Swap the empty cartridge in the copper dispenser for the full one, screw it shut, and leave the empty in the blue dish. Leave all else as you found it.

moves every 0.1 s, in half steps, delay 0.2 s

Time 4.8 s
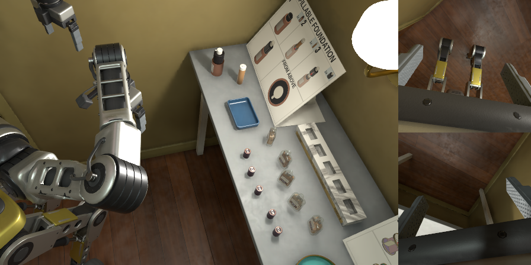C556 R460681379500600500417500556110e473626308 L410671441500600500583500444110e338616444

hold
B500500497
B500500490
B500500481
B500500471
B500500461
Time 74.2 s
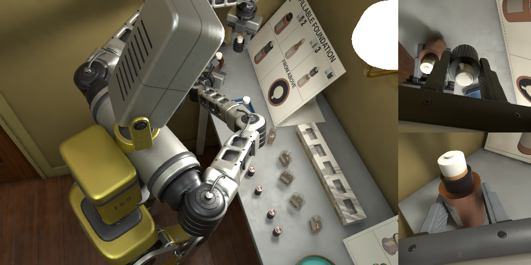C556 R531728483538526589592500461044e545687377 L545705483500600500596500473038e475653464

L468496490500410500500
L466498490498408500500
L466500492498408500500
L466502494500412502500
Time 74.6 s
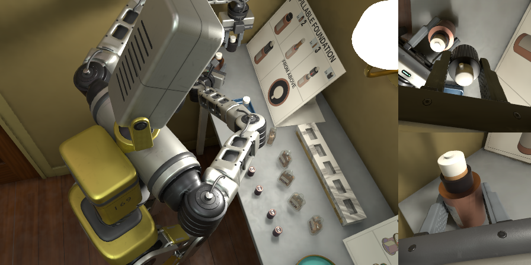C556 R531728483538526589592500461044e545687377 L538703481500600500592500538038e466650467

L468506494500418502500
L477512494500436500500
L485514495500458500500
L491510498498478500500
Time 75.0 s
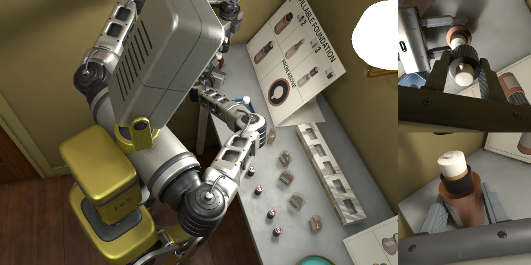C556 R531728483538526589592500461044e545687377 L531704480500600500553500585038e459649469

L498506498
hold
hold
hold
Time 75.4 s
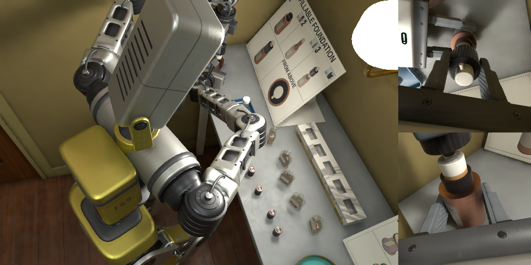C556 R531728483538526589592500461044e545687377 L530706479500600499540501592038e458650469

L498504500502500500500
L498508500
L496516501e496498501
L498524498
L498522498
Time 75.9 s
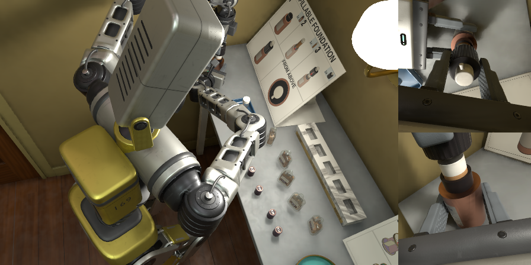C556 R531728483538526589592500461044e545687377 L529708479500600500540500592038e458650469

L500518500
hold
hold
L500500500
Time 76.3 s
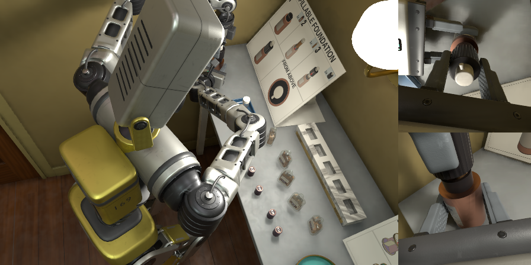C556 R531728483538526589592500461044e545687377 L529712479500600500540500592038e458651470

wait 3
L500502500
L500506500
L500508500
L500510500
L500510500500508500500
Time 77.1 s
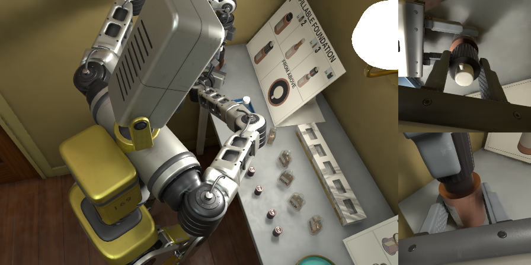C556 R531728483538526589592500461044e545687377 L529713479500600500540500592038e458651470

L500506500500544500500
L500504500500584500500
L500502500500604500500
L500502500500608500500
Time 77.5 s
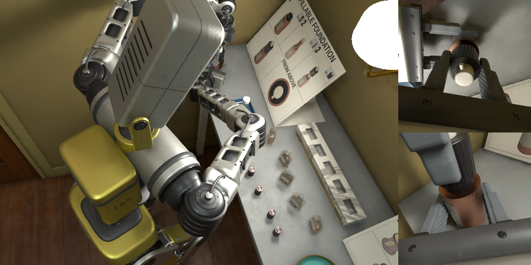C556 R531728483538526589592500461044e545687377 L529714479500600500559500581038e458653470

L500502500500610500500e498502500
L498502498500608500500
L498502498500608500500
L498502498500608502500
